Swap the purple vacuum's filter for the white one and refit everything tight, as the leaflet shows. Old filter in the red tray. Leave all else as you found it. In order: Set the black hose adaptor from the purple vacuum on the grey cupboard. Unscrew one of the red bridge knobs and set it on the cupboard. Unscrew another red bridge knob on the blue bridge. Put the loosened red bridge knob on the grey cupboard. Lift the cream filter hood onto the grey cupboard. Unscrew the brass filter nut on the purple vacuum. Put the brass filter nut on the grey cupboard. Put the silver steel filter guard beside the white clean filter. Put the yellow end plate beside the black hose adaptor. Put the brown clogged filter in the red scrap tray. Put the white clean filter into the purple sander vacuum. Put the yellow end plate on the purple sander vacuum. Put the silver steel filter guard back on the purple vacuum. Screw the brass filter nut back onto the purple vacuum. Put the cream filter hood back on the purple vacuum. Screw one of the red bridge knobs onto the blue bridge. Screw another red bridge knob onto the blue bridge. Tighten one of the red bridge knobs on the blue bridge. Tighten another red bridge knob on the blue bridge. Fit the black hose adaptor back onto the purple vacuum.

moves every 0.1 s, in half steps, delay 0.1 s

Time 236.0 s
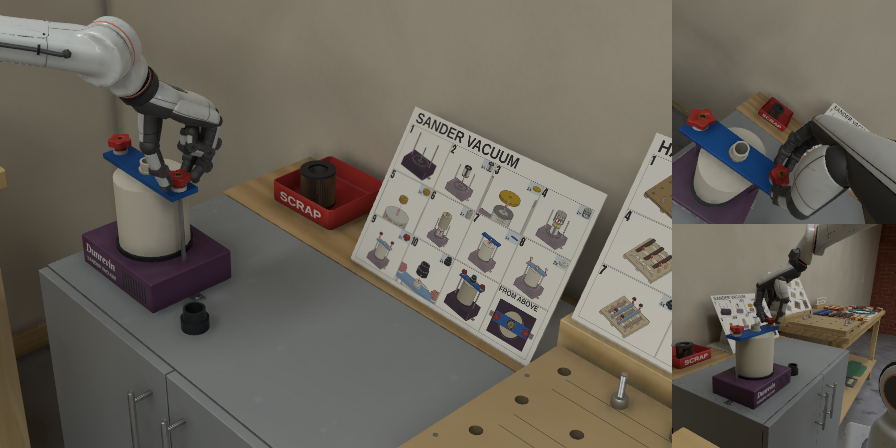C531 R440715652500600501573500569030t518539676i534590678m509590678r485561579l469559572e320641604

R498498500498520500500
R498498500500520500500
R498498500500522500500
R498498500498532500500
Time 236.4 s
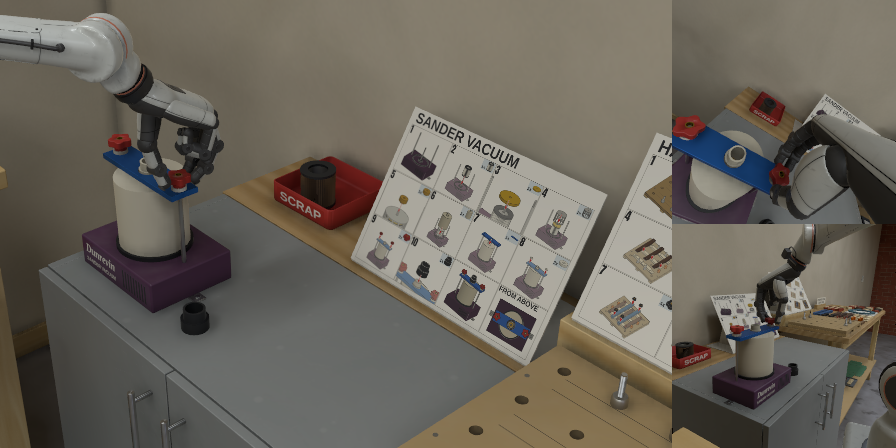C531 R440715652499600500581500558030t519539676i534590678m508590678r485561579l469559572e318641603

R498498500498544500500
R498498500498538498500t514535488i497483494
R498498500498528498500
R498498500500522500500
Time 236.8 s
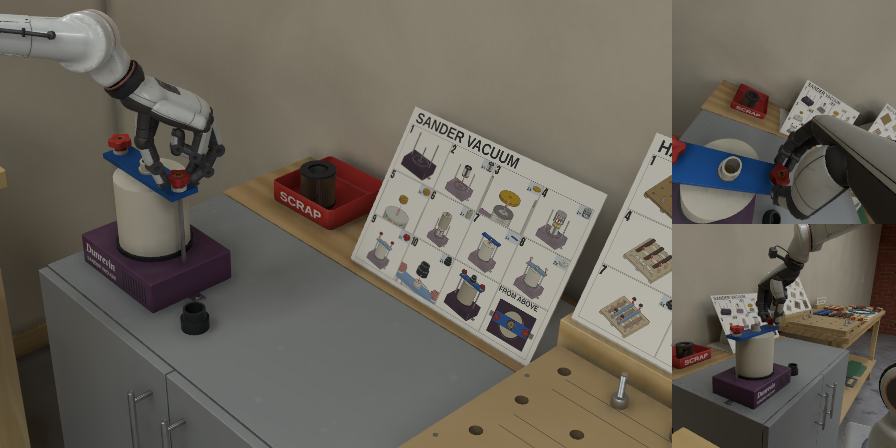C531 R440715652500600500593500536030t518539676i534590678m509591678r485561579l469559572e314641601

R500498500500496500500
hold
hold
hold
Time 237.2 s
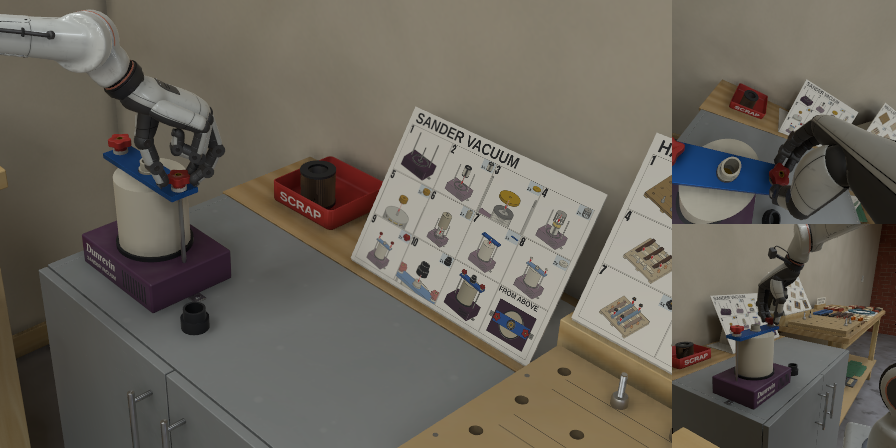C531 R440715652500600500593500537031t520538676i534591678m509590678r485561579l469559572e314641601

hold
Rt510527492i498487496m500488495
R498496500t504509498i499496499m500496499
R498494500t500499500i500501500m500501500l500500501
R498490502t500499500i500501500l500500501
R500476500t501498500i500501500m500501500l501500500
R500462498t501498500i500502500m500501500l501500500
R502452488500496500500t501496500i500506500m500506500r500499502l501499501
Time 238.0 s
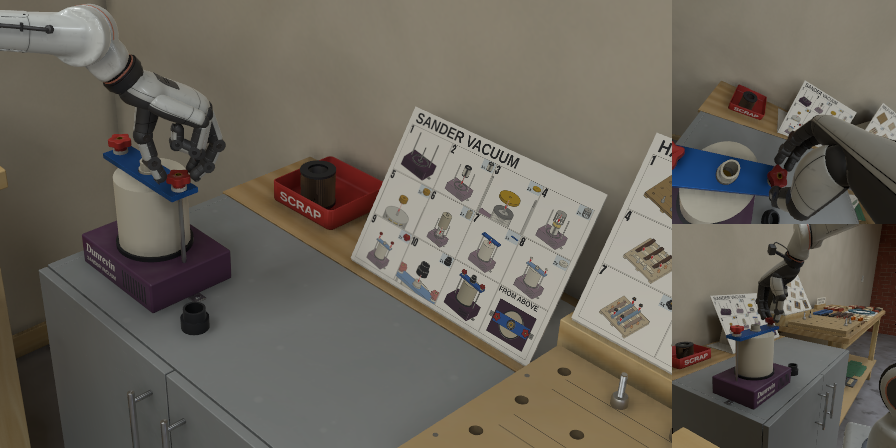C531 R440712652501600500593499536035t519536676i534593678m509593678r485561579l469559572e314641601

R505452476500490502500t501499500i500504500m500504500r500500505l500500504
R512476453500484502500t501495500i500507500m500508500r500499506l500498505
R517510436500478500500t501493500i499509500m500509500r501495507l501497508
R518546428500474500500r501496506
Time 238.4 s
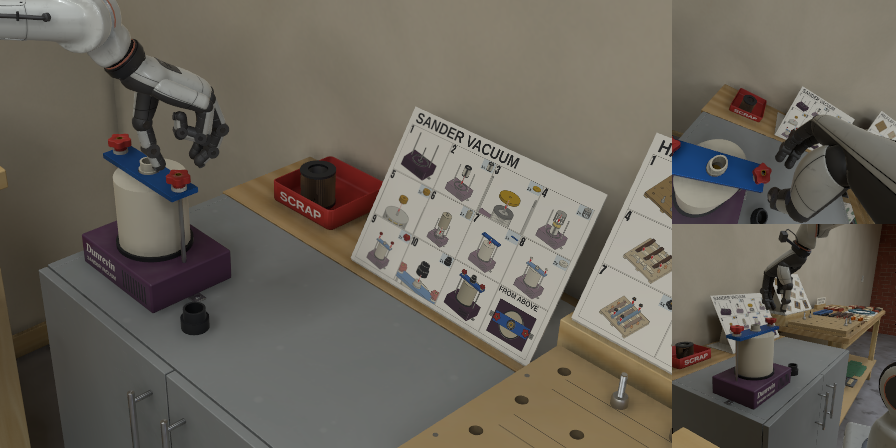C531 R442705645500600500589500545047t521532676i534600678m509600678r485560585l468558577e314641602

R517570430500472500500r500499506l501501504
R514588439500476500500r500501505l501500503
R510596453500480500500r500500503
R507600465500482500500r500500502
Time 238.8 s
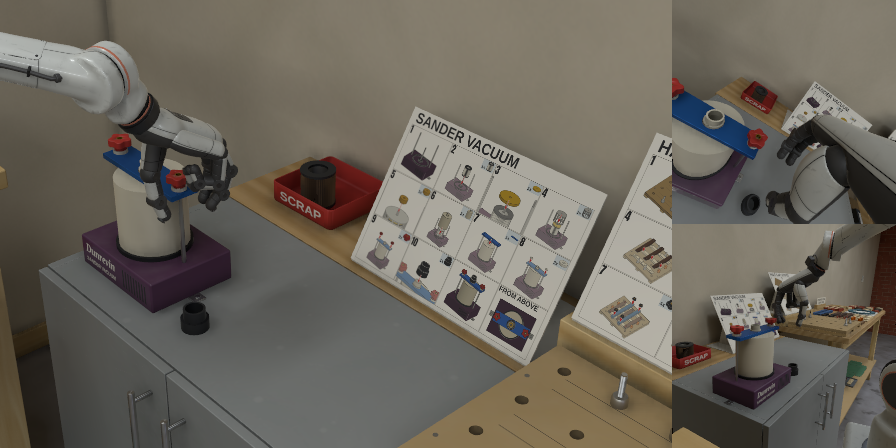C531 R445721632500600500579500561058t521527676i533606678m509606678r486557593l470556583e320641604

R506604473500482500500l500500501
R503602480498484500500l500500501
R500600488498488500500
R499584494500492498500
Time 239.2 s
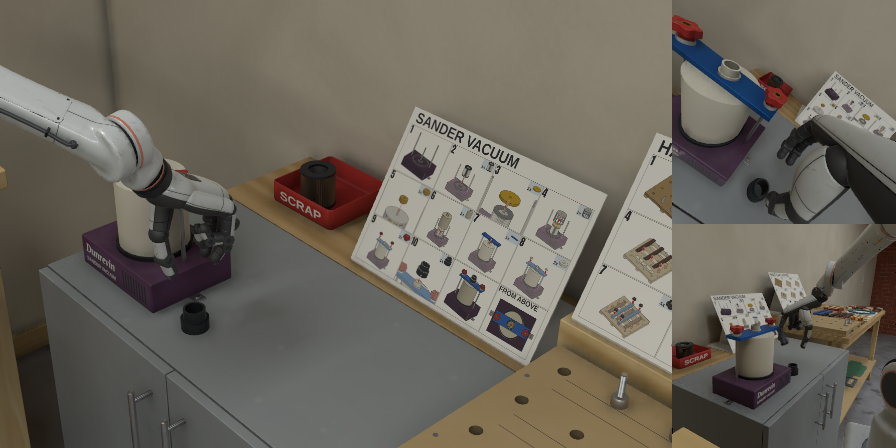C531 R447743626499600500571500571058t521526676i533606678m509606678r486557594l470556585e331641604

R498566498500496498500
R500542500
R500524502
hold
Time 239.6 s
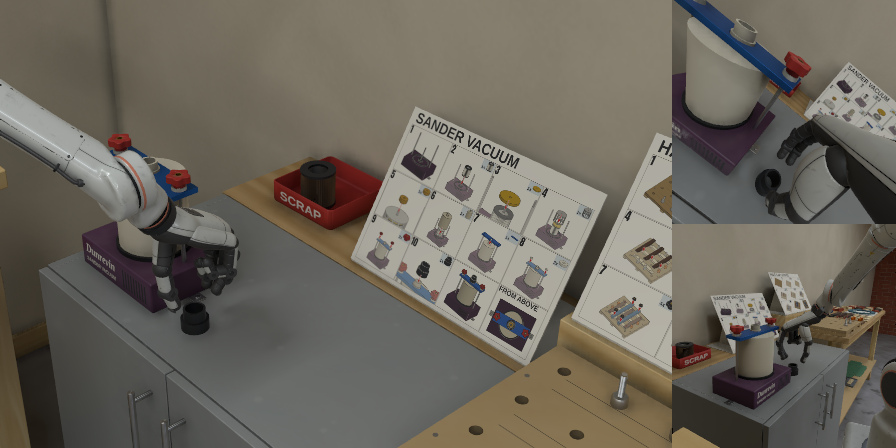C531 R447756626500600500569500572058t521526676i533606678m509606678r486557594l470556585e338641604

hold
R498498500
hold
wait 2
R498514500
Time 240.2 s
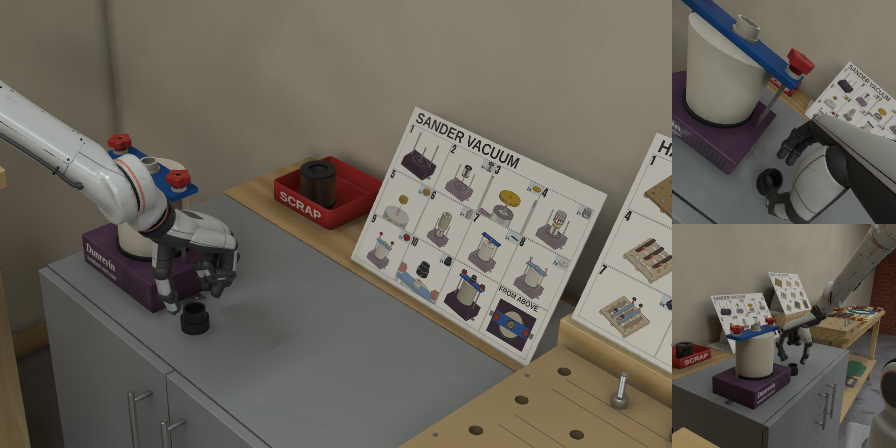C531 R447757626500600500569500572058t521526676i533606678m509606678r486557594l470556585e339641604

R496530499
R496542499
R498544500t500503500i500497499m500496499
R498534500t500505500i500494499m500494499
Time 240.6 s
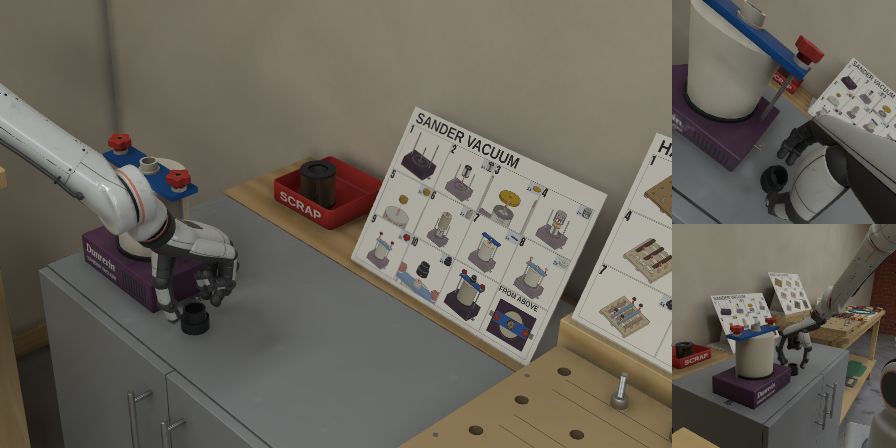C531 R446764626500600500569500572058t521526676i533606678m509606678r486557594l470556585e343642603

R498520500i500495500
R498508500t500504500m500496500
Rt500503500i500497500m500496500
Rt500503500i500496500m500496500
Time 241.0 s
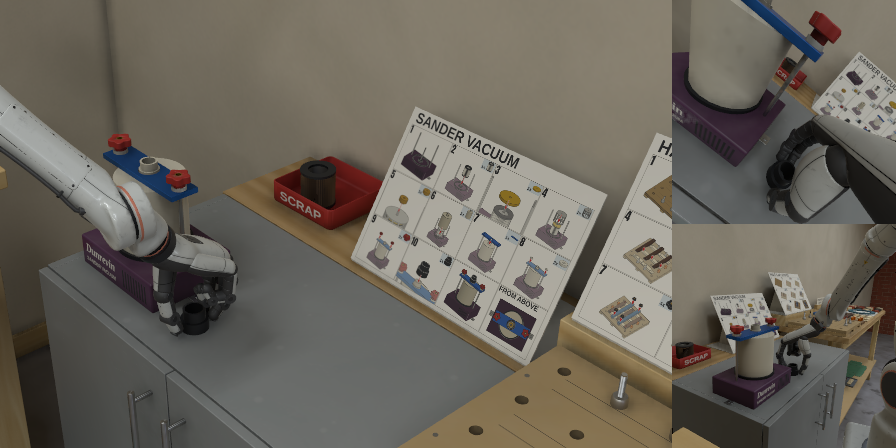C531 R446768626500600500569500572048t521531676i533601678m509600677r486557594l470556585e345643603

Rt500504500i500496500m500496500
Rt500504500i500496500m500500501
Rt500499500i500496500m500501500
Rt500501500i501500500m500499500
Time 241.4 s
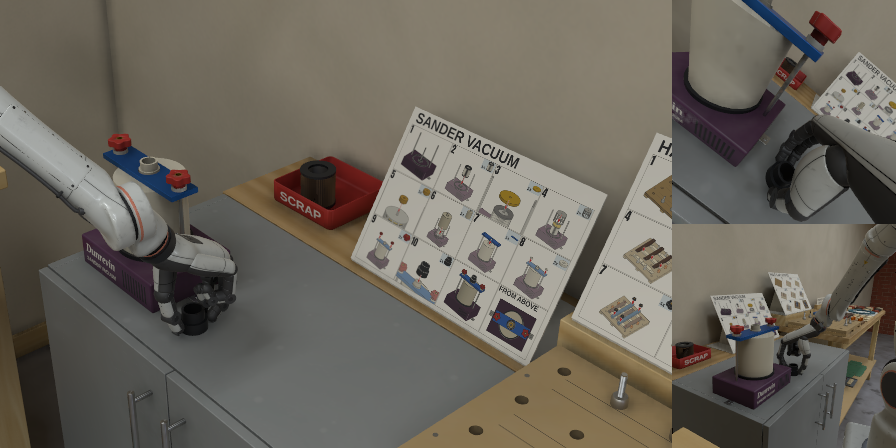C531 R446768626500600500569500572041t521534677i533596678m509597678r486557594l470556585e345643603

Rt501517496i499493498m500491497r500500498l501500498
R498498500t503535490i498486496m500484494r500500496l501500496
R500482500t505544484i497479493m499479491r500500496
R500462500r500500496l501501496
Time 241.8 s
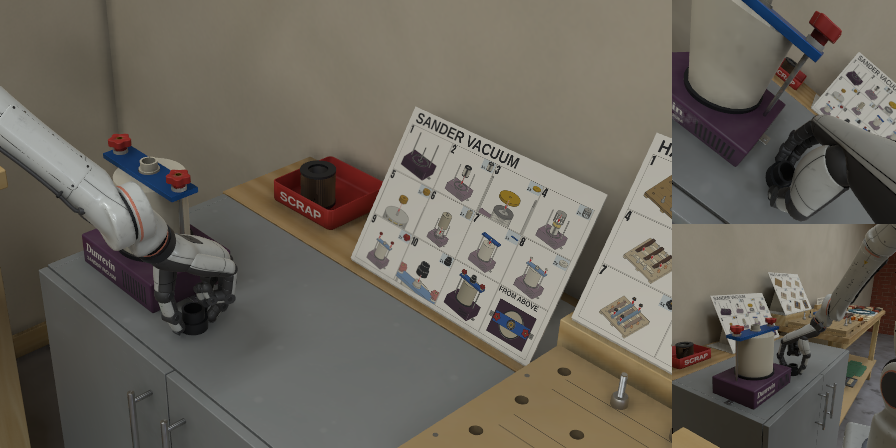C531 R446768626500600500569500572038t521536676i533595678m509596678r486557592l470556583e345643603

R500436502i497478493m499479492r500500496l501501496
R500414502r500500496
R500398500r500501496l500501497
R500392500r500501496l500501497
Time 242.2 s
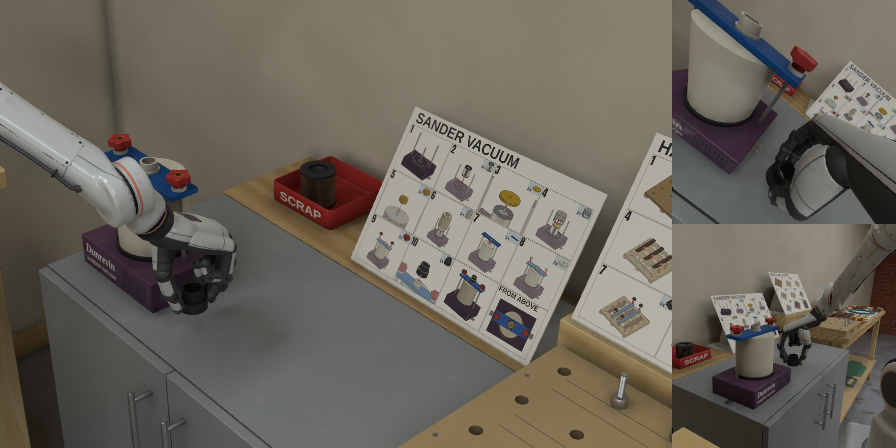C531 R446755626501600500569499572036t521537676i533595678m508595677r486557587l470557578e337641604

R500388500500498502500
R498390502r499501496l500501497
R497392510500496502500
R491390519500494502500
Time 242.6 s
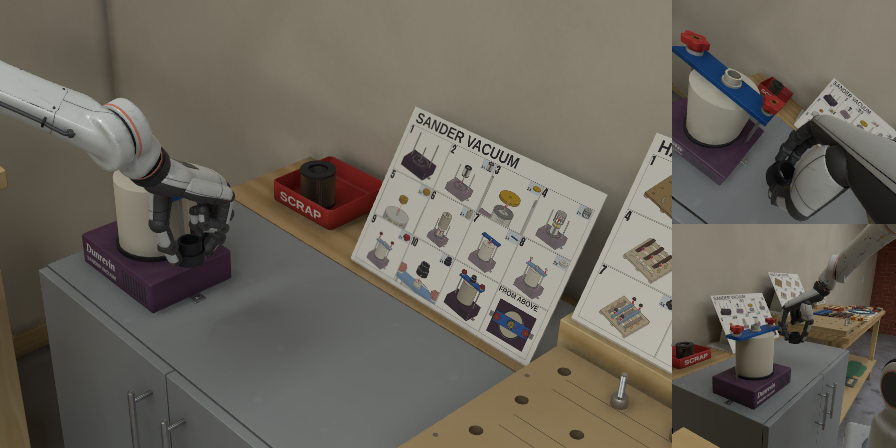C531 R446732626500600500569500573036t521537676i533595678m508595677r486558582l470558574e328640604

R483398534500492502500t504542485r500502499l500501499
R477408551500492500500
R468424570500490500500
R461444582500490502500r499502499
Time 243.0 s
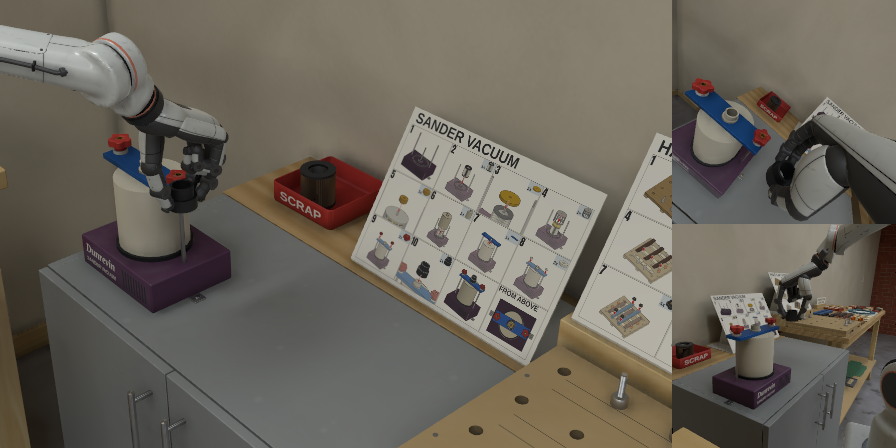C531 R443710633501600500565500576036t521537676i533595678m508595677r486560580l469560573e322640605

R456468589502490502500
R453486595502488500500
R453506597502488500500
R455520593502488500500
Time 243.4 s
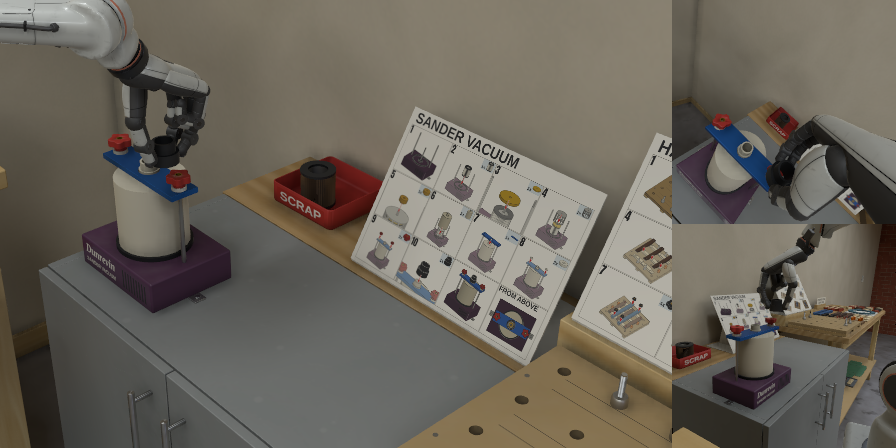C531 R433702651500600499559500581036t521538676i533595678m508595677r485561579l469560572e317641603

R464532574502490500500
R475534551502494500500
R484530526
R495522509504498501500
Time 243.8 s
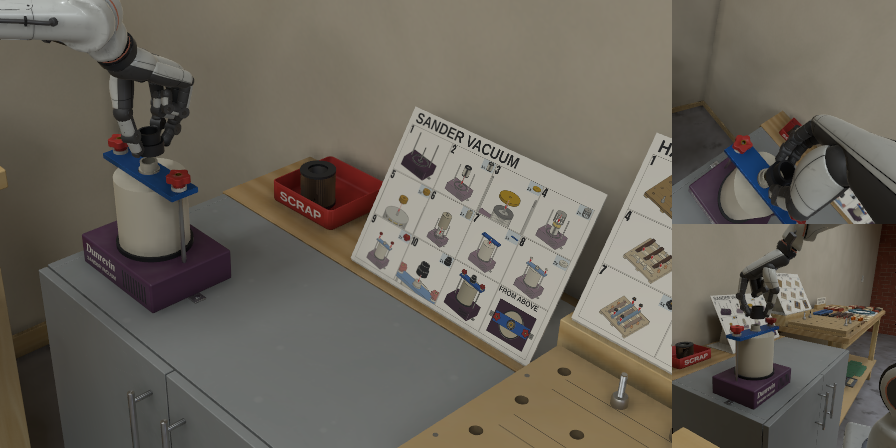C531 R425708668500600499553501585036t521538676i533595678m508595677r485561579l469560572e316641601

hold
R500502498
hold
hold
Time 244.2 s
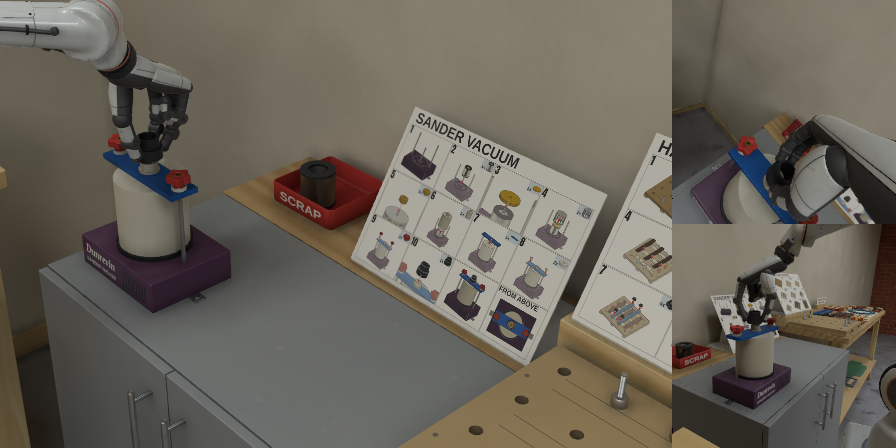C531 R425711669500600500552500585036t521538676i533595678m508595677r485561579l469560572e316641601

R500500500
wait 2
R498500498
R499500496
R498502498
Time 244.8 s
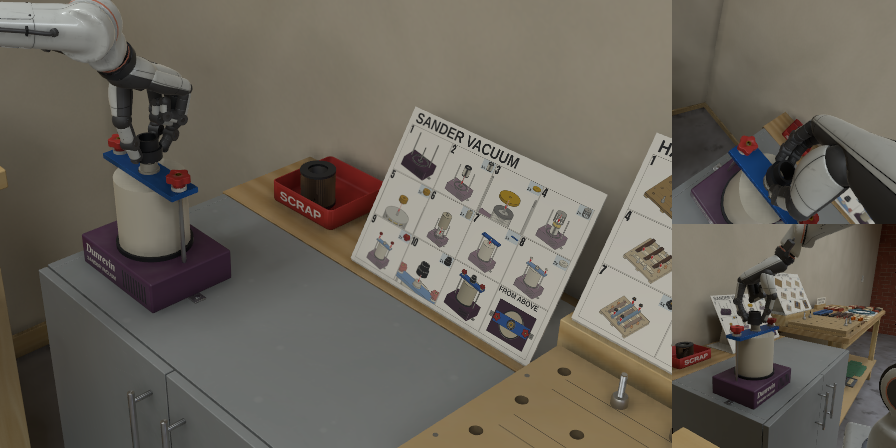C531 R425711669500600500552500585036t521538676i533595678m508595677r485561579l469560572e316641601

hold
R500506500
R500508498
R500510498
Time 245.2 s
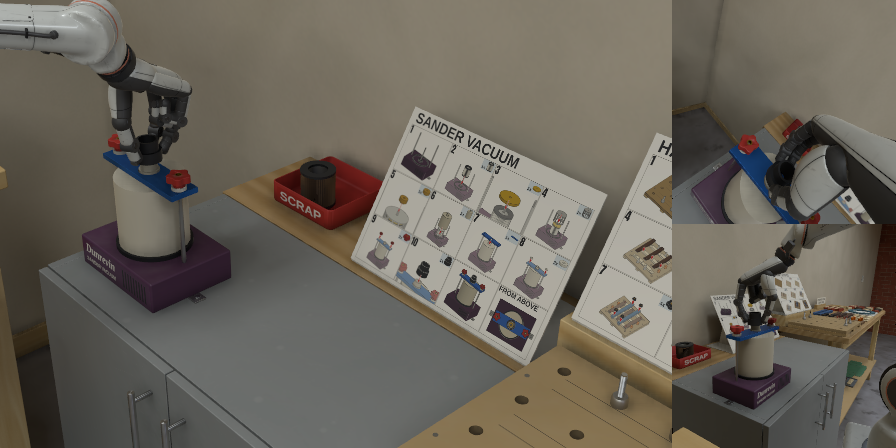C531 R424713669500600500552500585036t521538676i533595678m508595677r485561579l469560572e316641601

R500506498
R500508498
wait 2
R500502498
R501498496500498500500
R501496494
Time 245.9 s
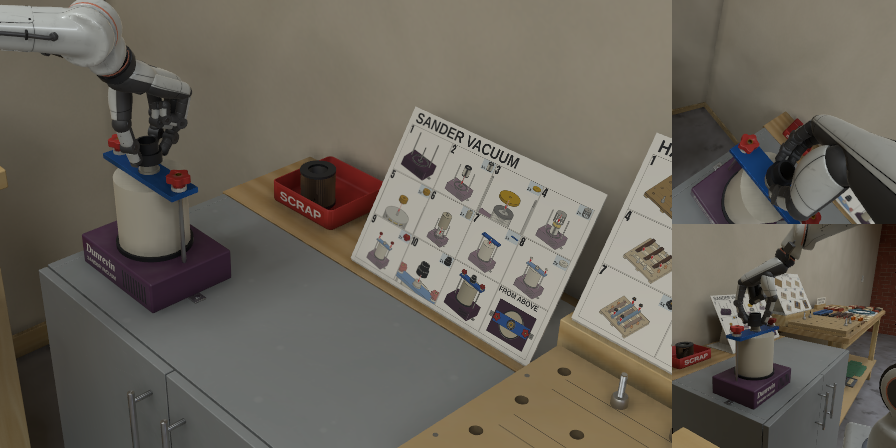C531 R424713669500600500552500585036t521538676i533595678m508595677r485561579l469560572e316641601

R501496496500498500500
R498500498
R498504500
R500506500
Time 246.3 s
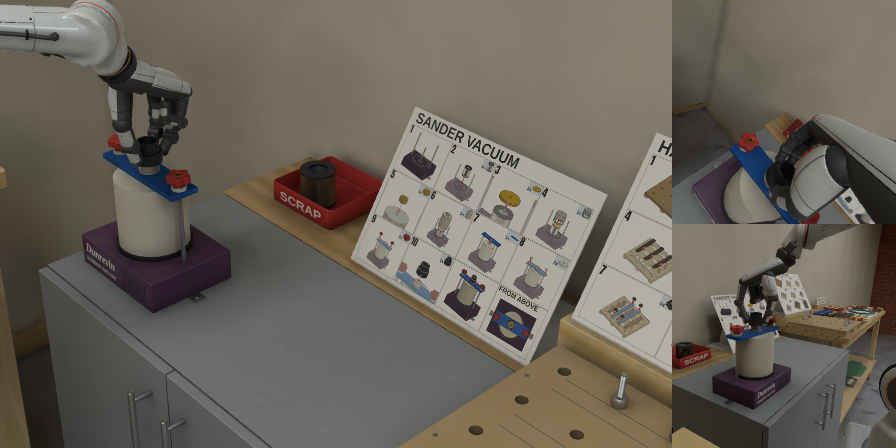C531 R425713668500600500551500586036t521538676i533595678m508595678r485561579l469560572e316641601

R500508500
hold
hold
R498502500
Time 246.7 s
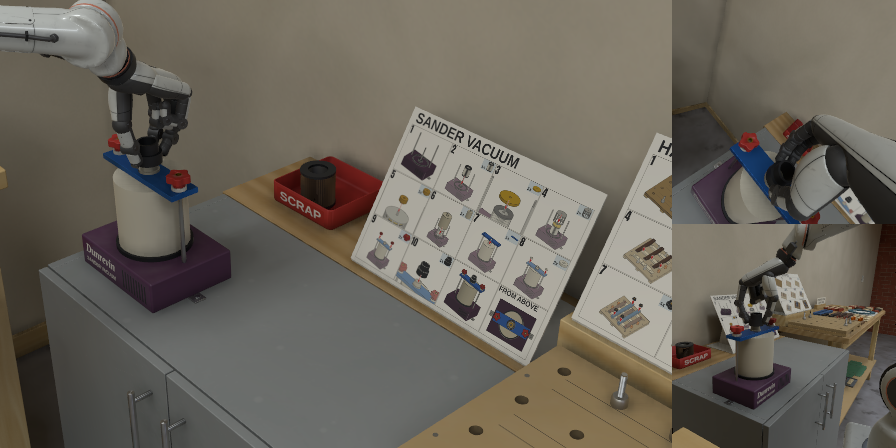C531 R425713668500600501551499586036t521537676i533595678m508595677r485561579l469560572e316641601

R498498500
R500496502
hold
R500500500
